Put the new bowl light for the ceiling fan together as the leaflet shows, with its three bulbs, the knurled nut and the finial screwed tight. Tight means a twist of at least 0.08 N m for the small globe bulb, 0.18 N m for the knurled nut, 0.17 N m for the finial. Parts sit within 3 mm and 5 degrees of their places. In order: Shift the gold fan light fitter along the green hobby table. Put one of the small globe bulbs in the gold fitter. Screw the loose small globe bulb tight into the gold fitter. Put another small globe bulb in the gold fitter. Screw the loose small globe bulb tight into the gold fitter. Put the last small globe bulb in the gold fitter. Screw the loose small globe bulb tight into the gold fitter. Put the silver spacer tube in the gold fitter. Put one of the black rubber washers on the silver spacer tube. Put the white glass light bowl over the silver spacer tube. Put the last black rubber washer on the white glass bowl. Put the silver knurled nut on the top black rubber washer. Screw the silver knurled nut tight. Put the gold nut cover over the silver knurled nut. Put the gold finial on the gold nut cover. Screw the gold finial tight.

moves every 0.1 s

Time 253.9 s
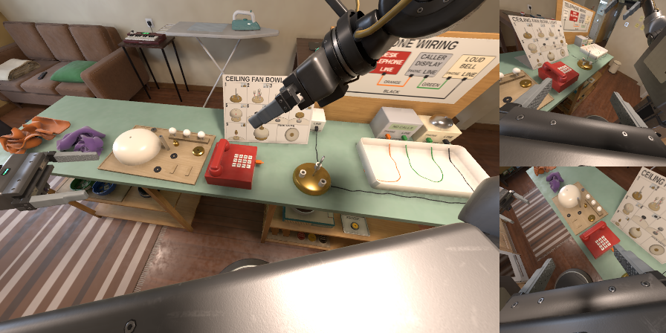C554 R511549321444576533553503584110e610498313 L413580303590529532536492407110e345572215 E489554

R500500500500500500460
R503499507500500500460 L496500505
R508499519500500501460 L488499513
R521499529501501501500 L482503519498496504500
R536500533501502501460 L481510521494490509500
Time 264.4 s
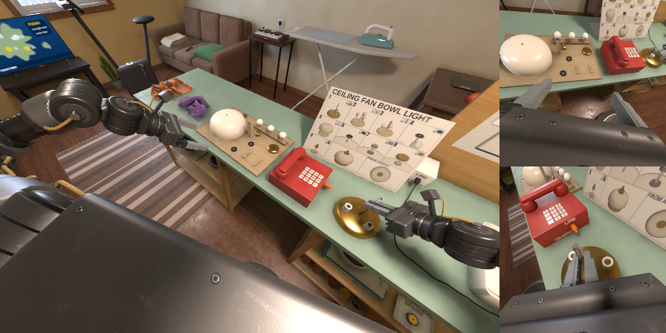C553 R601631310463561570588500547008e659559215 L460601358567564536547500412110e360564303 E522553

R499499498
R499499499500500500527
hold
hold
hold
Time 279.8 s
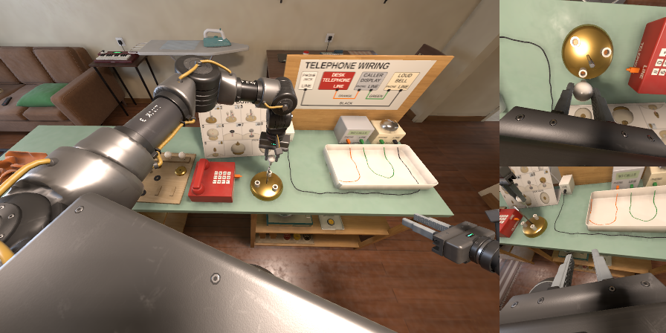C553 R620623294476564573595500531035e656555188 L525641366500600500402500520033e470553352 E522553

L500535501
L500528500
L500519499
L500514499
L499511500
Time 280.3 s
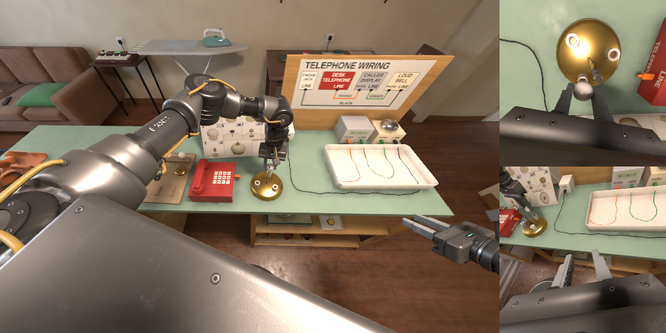C553 R620623294476564573595500531035e656555188 L525656366500600500402500520033e472562350 E522553

L499507500
hold
hold
L500501500500524501500e506493499
L500502500500549501500
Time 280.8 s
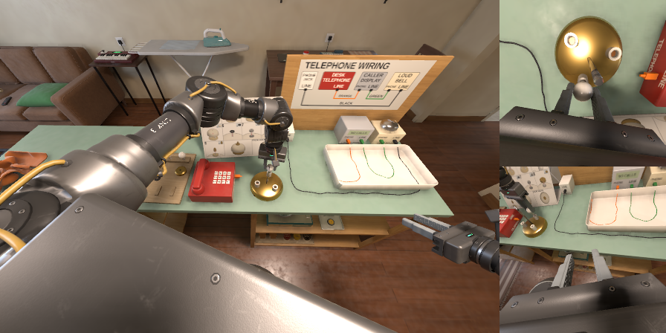C553 R620623294476564573595500531035e656555188 L526657366500600500405500530033e473562350 E522553

L500502500500562500500
L500502500500564500500e507484499
L499502500500565500500
L499501500500564501500
L499501501500563501500
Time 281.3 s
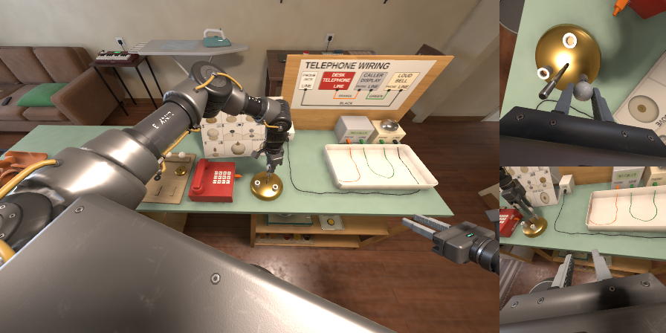C553 R620623294476564573595500531035e656555188 L526657366501600500473500596033e476555350 E522553

L499501501500564501500e504497498
L499501501501563500500e500500501
L499501501500564500500e500501500
L499501501500564500500e500499499
L499501501500563500500e500501501
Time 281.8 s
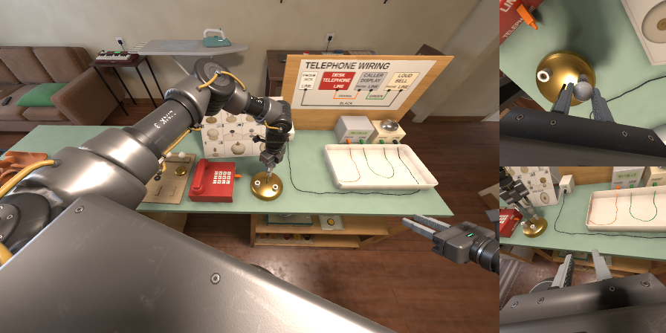C553 R620623294476564573595500531035e656555188 L526657366500600500582501558033e477553349 E522553

L499501501500562500500e499502501
L499501502500563500500e501500501
L499501502500563500500e500501500
L499501502500564500500e501499500
L500501502500564500500e500501500
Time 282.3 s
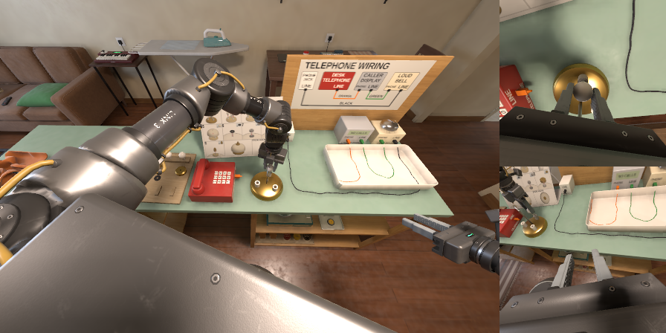C553 R620623294476564573595500531035e656555188 L525657366499600500588500453033e477553350 E522553

Re500500500 L500501502500563500500e499501500
L500501502500563499500e498501501
L500501502500564499500e500498501
L501501501500564500500e501501499
L501501501500564500500e500503500
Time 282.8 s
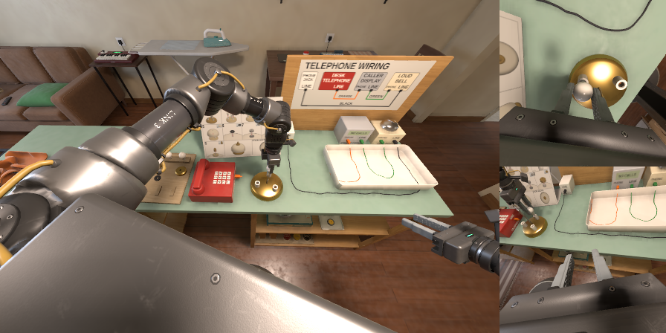C553 R620623294476564573595500531035e656555188 L525658366500600500508500400033e478553349 E522553

L501501501500563500500e501500500
L501501501500564500500e502498499
R500500500 L501501501500564500500
L501501500499560500508
L501500500499539500500
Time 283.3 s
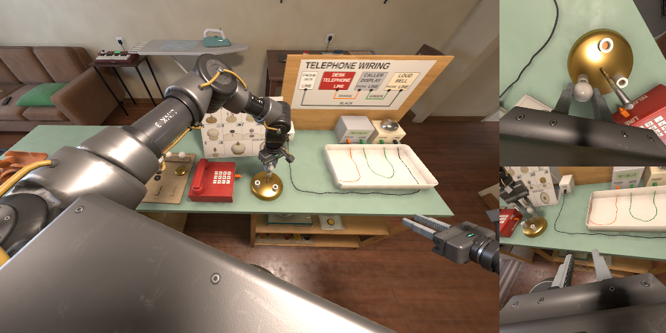C553 R620623294476564573595500531035e656555188 L526657366500600500415500448033e479551349 E522553

L500500500500516500500
hold
hold
hold
hold
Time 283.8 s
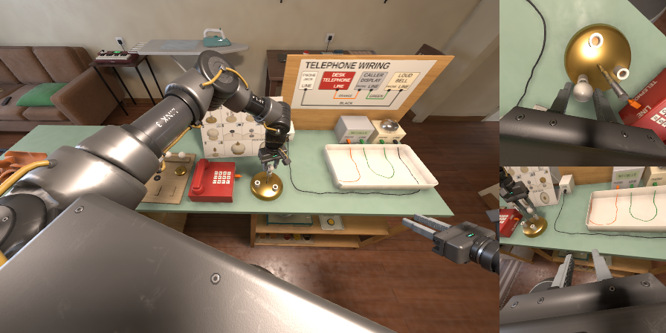C553 R620623294476564573595500531035e656555188 L526657366500600500405500470041e480549348 E522553

hold
hold
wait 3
L500500500500475500500
L500500500500450500500
L500500500500437500500
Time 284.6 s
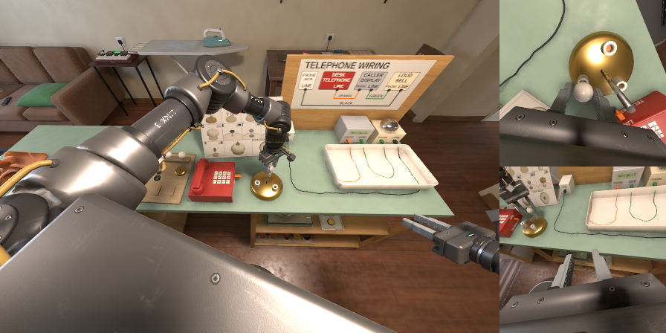C553 R620623294476564573595500531035e656555188 L525657366500600500427500432041e478552349 E522553

L499500500500438500500
L499500499500437500500
L500500500500437500500
L501500500501436500500
L500500500501437500500
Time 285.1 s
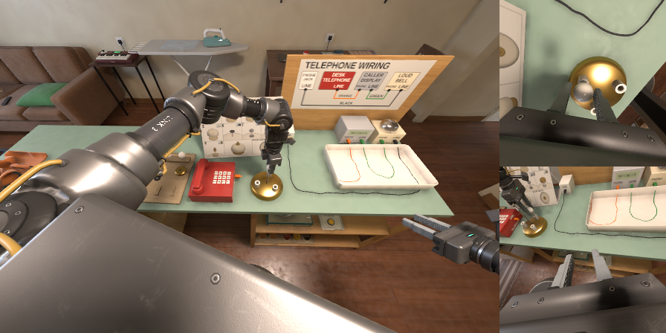C553 R620623294476564573595500531035e656555188 L526657366500600500528500404041e474560350 E522553

L500500500500437500500
L499501500500437500500e498509500
L499501500500436500500e499504500
L500499500501437500500e499500500
L500499500500436500500e500499500
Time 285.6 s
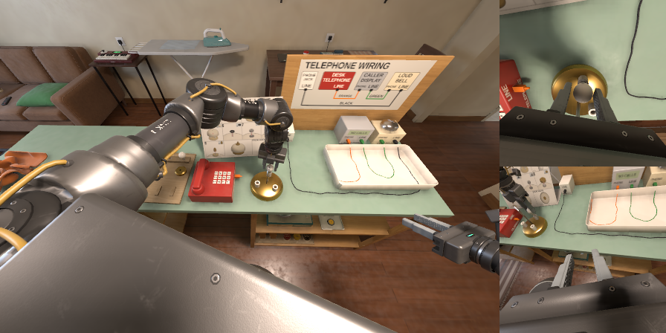C553 R620623294476564573595500531035e656555188 L525657366500600500598500483041e472564350 E522553

L500500499500437500500e501499500
L500500500500437500500e501500500
L500500500500436500500e500501500
L500500500500436500500e500502500
L500500500500436500500e500500500
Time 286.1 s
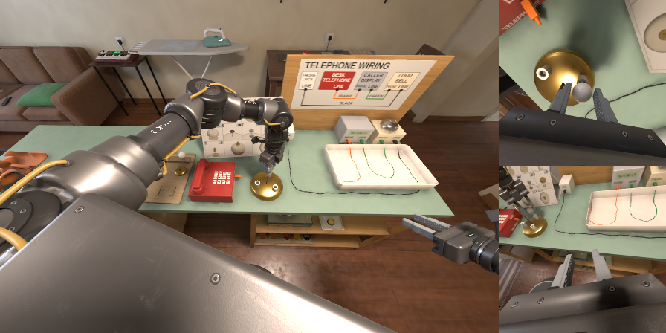C553 R620623294476564573595500531035e656555188 L526658366500600500568500573041e473564350 E522553

L500500500500437500500e501499500
L500499500500437500500e501499500
L499500500500437500500e499500500
L499500500500437500500e499499500
L499500500500436500500e502499501
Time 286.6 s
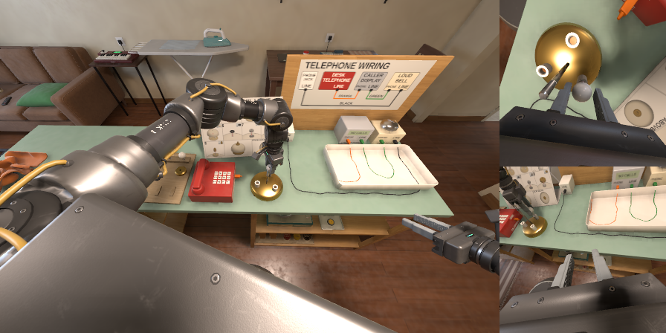C553 R620623294476564573595500531035e656555188 L525658366500600500454500589041e472564350 E522553

L500500500500436500497e501501500
L500500499500437500500
L500499500500440500500
L500500500500462500497
L500500500500484500500
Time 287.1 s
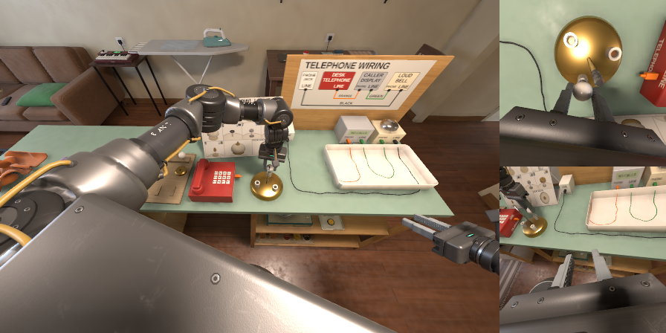C553 R620623294476564573595500531035e656555188 L526657366500600500402500520035e472567350 E522553

L500500500500497500497
hold
hold
L499500500500501500497
hold
hold
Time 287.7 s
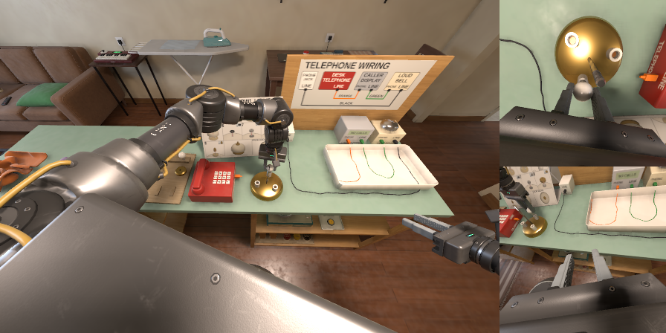C553 R620623294476564573595500531035e656555188 L526657366500600500402500520033e472568350 E522553

L500501500500525500500e501492500
L500501500500549500500
L499501500500562500500
L499501500500563500500
L499501500500564500500e506485501
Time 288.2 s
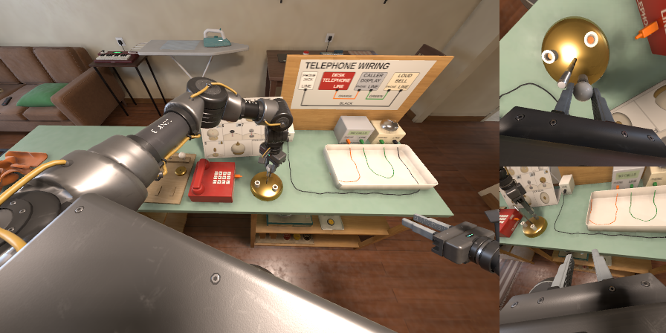C553 R620623294476564573595500531035e656555188 L526658366500600500443500582033e473563350 E522553

L499501500500564501500
L499501500500563501500
L499501501500563500500e509483499
L499501501500564500500
L499501501501564500500e505489498
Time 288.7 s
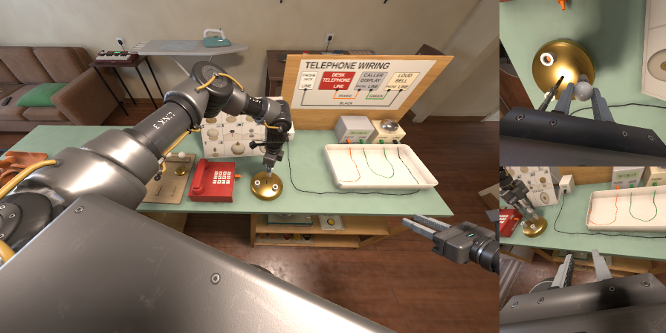C553 R620623294476564573595500531035e656555188 L526658366500600499549500587033e477554350 E522553

L499501501501563500500e501498500
L499501502500563500500e499501499
L499500502500563500500e501499500
L499501502501563500500e502499501
L500501502501563500500e501500500
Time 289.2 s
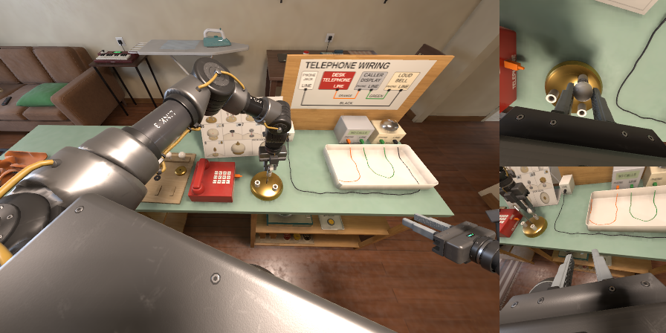C553 R620623294476564573595500531035e656555188 L525658366500600500600500495033e477553349 E522553

L500501502500563500500e501502500
L500500502500563500500e500501500
L500500501500564500500e500501501
L501500501500564500500e501501500
L501500501500564499500e500499501
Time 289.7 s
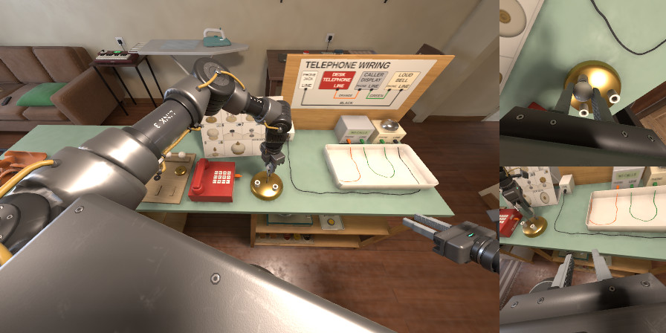C553 R620622294476564573595500531035e656555187 L525657366499600500540500408033e477553349 E522553

L501500501500563499500e499501501
L501501501500564499500e500499500
L501501500500564500500e500501499
L501501500500564500500e501500500
L501500500499564500500
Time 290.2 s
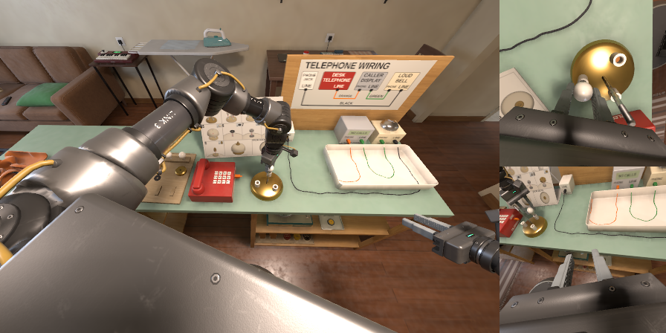C553 R620622294476564573595500531035e656555188 L525658366499600500436500423033e477553349 E522553

L501500500499560500508
L501500500500538500500
L501500500500516500500
L499500500
hold
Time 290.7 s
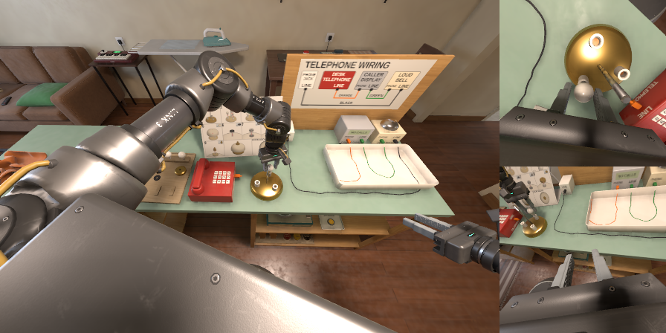C553 R620622294476564573595500531035e656555187 L526658366500600500405500470041e479550348 E522553

hold
hold
R500500500
hold
hold
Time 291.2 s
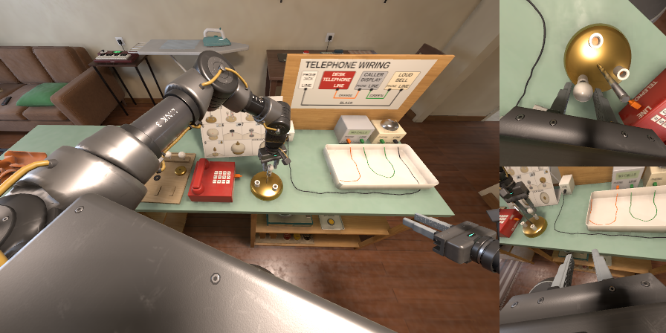C553 R620622294476564573595500531035e656555188 L525657366500600500405500470041e479550348 E522553

L500500500500475500500
L500500500500450500500
L500500500500437500500
L500500500500437500500
L500501500500437500500
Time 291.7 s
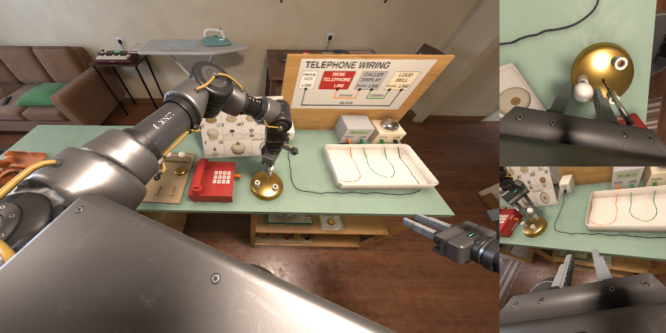C553 R620622294476564573595500531035e656555187 L526657366500600500462500407041e476555350 E522553

L500500499501437500500
L500500499501436500500
L500500500500436500500
L499500500500436500500
L499500500500437500500e499508500
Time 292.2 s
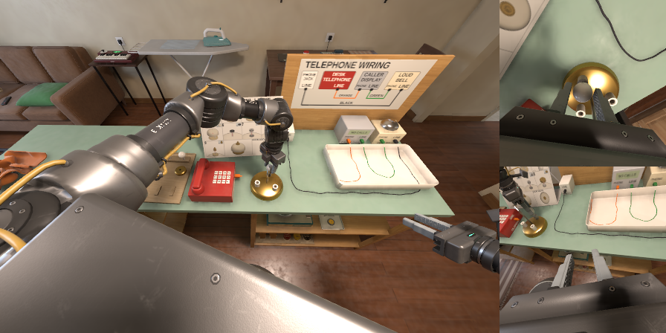C553 R620622294476564573595500531035e656555187 L525657366500600500567500426041e473563350 E522553

L500500500500437500500e499502499
L500500500500437500500e502500500
L500501499500437500500e500500500
L500500500500436500500e500499500
L500499501500436500500e500499500
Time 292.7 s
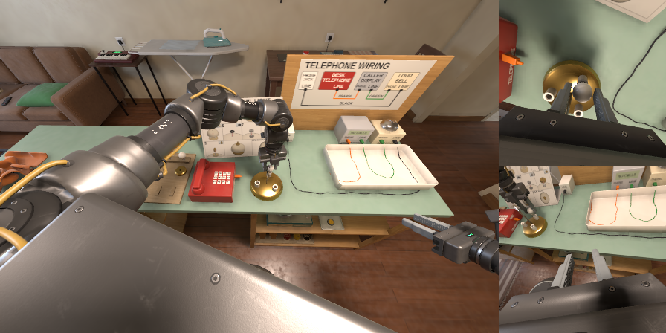C553 R620623294476564573595500531035e656555188 L526658366500600500599500516041e473565350 E522553

L499500500500437500500e502500501
L500500499500437500500e500499500
L500499500500437500500
L500500500500436500500e501502500
L499501500500436501500e501499499
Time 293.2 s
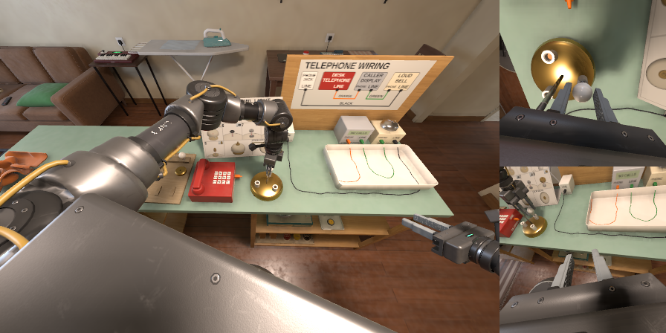C553 R620623294476564573595500531035e656555188 L526658366500600500520500598041e472565350 E522553

L500499500500437500500e503498501
L500499500500436500500e500500500
L500500500500437500500e501498500
L499500500500436500497
L500500500500436500500
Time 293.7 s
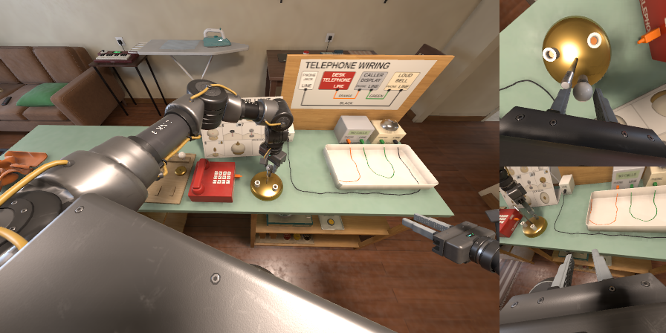C553 R620623294476564573595500531035e656555188 L525658366500600500421500561038e473565350 E522553

L499500500500440500500e496512499
L499500500500461500497
hold
L500500500500497500497
hold
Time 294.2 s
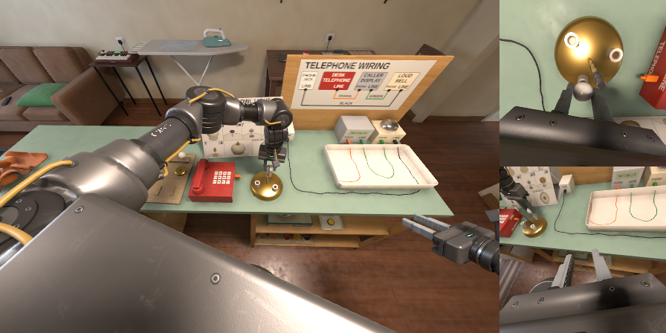C553 R620623294476564573595500531035e656555188 L525658366500600500402500519033e472568350 E522553

L500500500500500500497
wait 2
L500500500500525500500
L500500500500550500500
L500501500500563500500e505485501
L500501500500564500500
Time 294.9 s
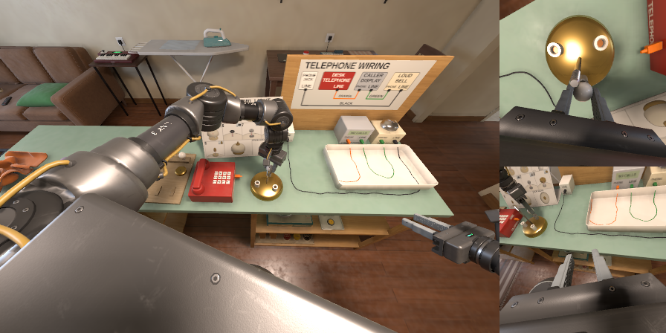C553 R620623294476564573595500531035e656555188 L526658366500600500426500567032e473565350 E522553

L500501500500564500500
L500500500500564500500
L500500500500564500500e507483499
L500500500500563500500
L499500500501564500500
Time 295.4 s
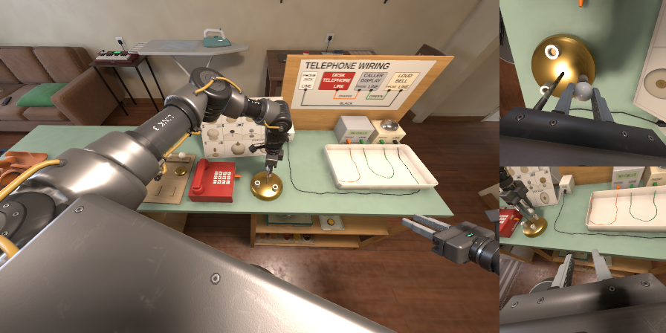C553 R620623294476564573595500531035e656555188 L526659366500600499528501596032e476558350 E522553

L499500501501563500500
L500500501500563500500e505493499
L500500501500564500500e503498500
L500500501500563500500e501501500
L500500501501562500500e500500500
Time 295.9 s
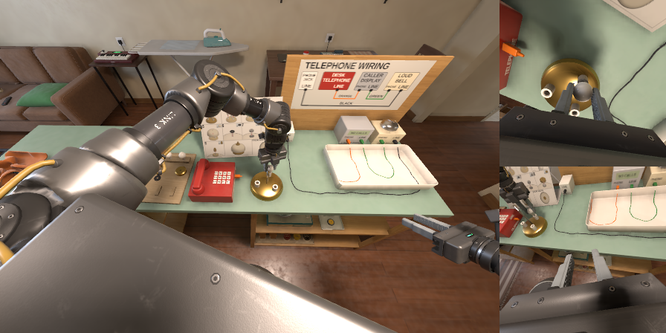C553 R620623294476564573595500531035e656555188 L525658366500600499596500528032e477554349 E522553

L500500501501562500500e501498500
L500500501500564500500e502498500
L500500501500564500500e500502501
L500500501500564500500e499503501
L500500501500563500500e500502501
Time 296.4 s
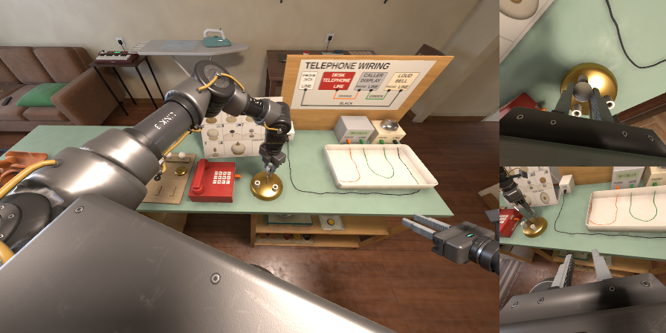C553 R620623294476564573595500531035e656555188 L525659366499600500559500419032e477555349 E522553

L501500501500563500500e502500500
L501500501500564500500e501500500
L501500500500563500500e501499500
L501500500500563500500e500500500
L501500500499563500500e500502500
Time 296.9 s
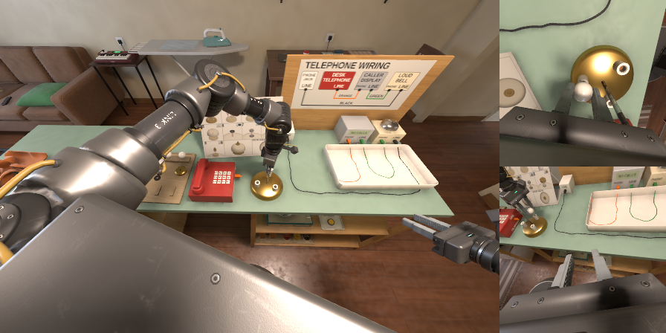C553 R620623294476564573595500531035e656555188 L525658366499600501455500411032e478554349 E522553

L501500500499564500500
L501500500499560500508
L501500500500538500500
L501500500500516500500
L499500500
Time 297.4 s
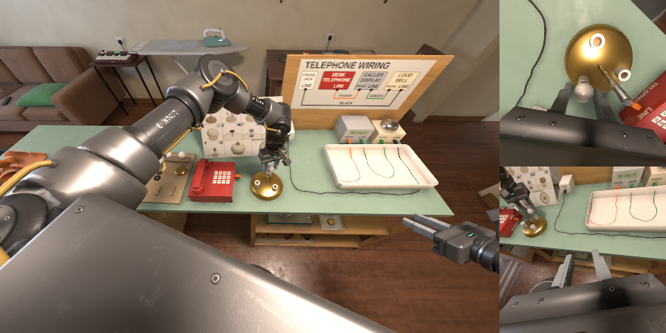C553 R620622294476564573595500531035e656555188 L526658366500600500405500470040e479551348 E522553

L498500500
hold
hold
hold
L500500500500477500500
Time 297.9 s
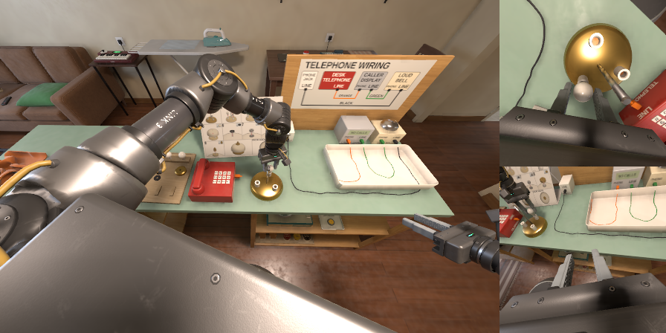C553 R620622294476564573595500531035e656555188 L525658366499600500405500470040e479551349 E522553

L500500500500455500500
L500500500500443499500
L499500500500442500500
L499500500500442500500
L500501499500443500500
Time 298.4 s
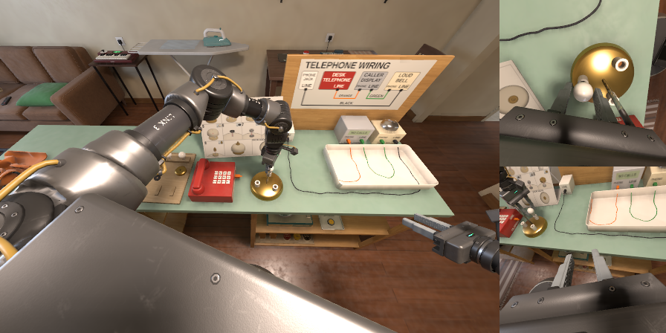C553 R620622294476564573595500531035e656555188 L525658366500600500465500406040e475558350 E522553

L500500500501442500500
L500500500501442500500
L500500500500442500500
L500500500500443500500
L500500500500443500500
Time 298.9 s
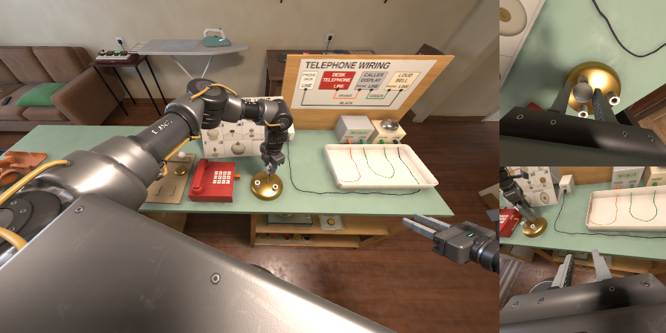C553 R620622294476564573595500531035e656555188 L526658366500600500561500421040e473565350 E522553

L500500500500443500500e498507499
L500500500500442500500e501501500
L500500500500442500500e501498500
L500500499500441500500e500500500
L499499500500443500500e501501501
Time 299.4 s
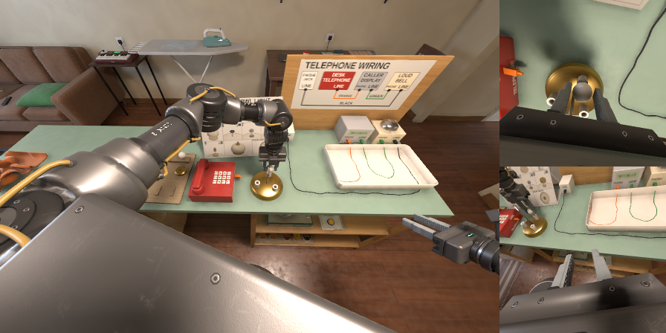C553 R620623294476564573595500531035e656555188 L526659366500600500600500510040e472567350 E522553

L499500500500443500500e502500501
L500500500500442500497e500501500
L500500500501442500500e501500500
L499501500500446501500e501500499
L500500500500464500497
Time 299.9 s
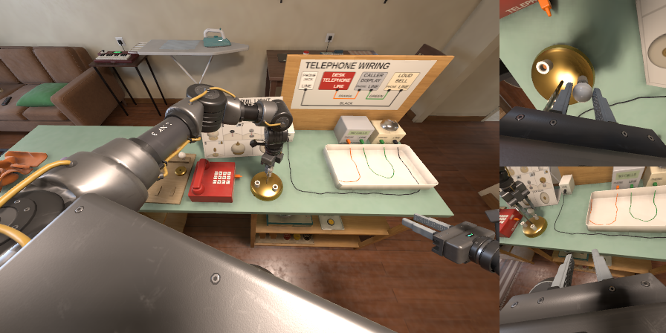C553 R620623294476564573595500531035e656555188 L525659366500600500546500589037e472567350 E522553

hold
L500499500500498500497
hold
hold
hold
hold
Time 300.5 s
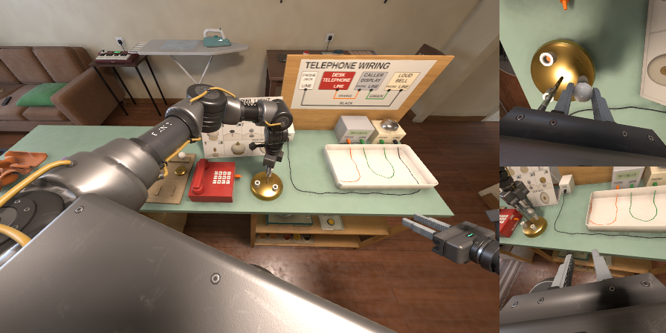C553 R620623294476564573595500531035e656555188 L525659366499600500535500594033e472567350 E522553

L500500500500522500500
L500500500500545500500
L500500500500558500500
L500500500500557500500e505485501
L500500500500557500500
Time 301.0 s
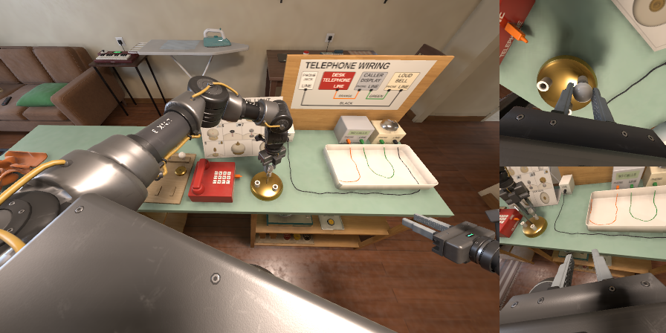C553 R620623294476564573595500531035e656555188 L525659366500600500591500541033e473563350 E522553

L500500500500557500500
L500500500500559500500
L500500500500559500500
L500500500500558500500
L500500500500558501500
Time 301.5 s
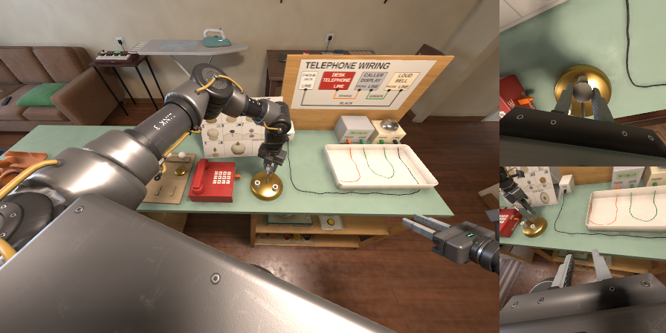C553 R620623294476564573595500531035e656555188 L525659366500600500583500444033e476556350 E522553

L500500500500557501500e507493498
L500500500500558500500e502497500
L500500501500558499500e498499501
L499500500500558500500e499501501
L499500500500559500496e500500501
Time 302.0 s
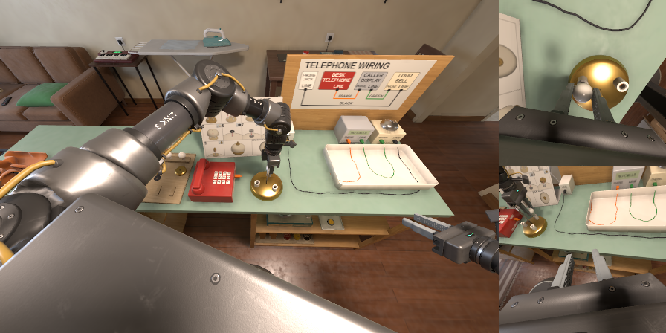C553 R620623294476564573595500531035e656555188 L525659366500600501497500400033e477554349 E522553

L499500500500558500508e499499500
L500500500499558500500e500501500
L500500500499558501500
L500500500500558500500
L500500500500556500500
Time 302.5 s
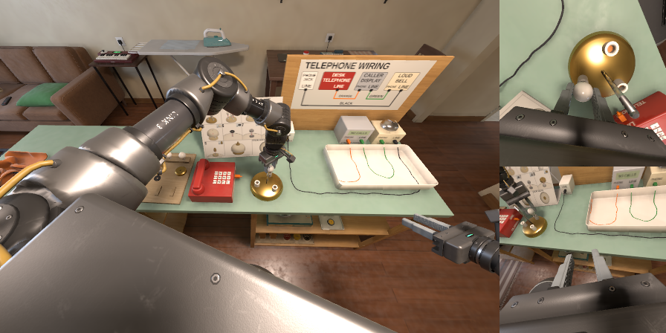C553 R620623294476564573595500531035e656555188 L526659366500600500414500449033e479553349 E522553

L499500500500536500500
L499500500500515500500
hold
L499500499
hold
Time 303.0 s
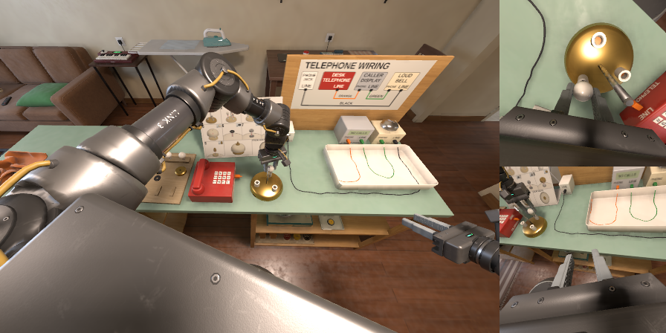C553 R620623294476564573595500531035e656555188 L526659366500600501405500470033e480550348 E522553

L499500499499500500515
L499500499499500500512
L499499499
hold
hold
hold
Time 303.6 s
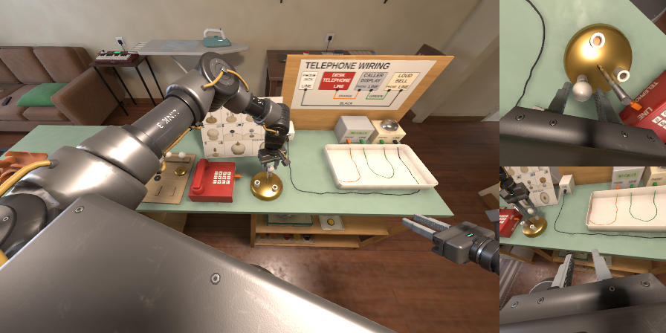C553 R620623294476564573595500531035e656555188 L525659366500600500405500470045e480550348 E522553

L500487500
L497473501500497500500
L481465505501486500500
L462469508500474501500
L447477511500463500500
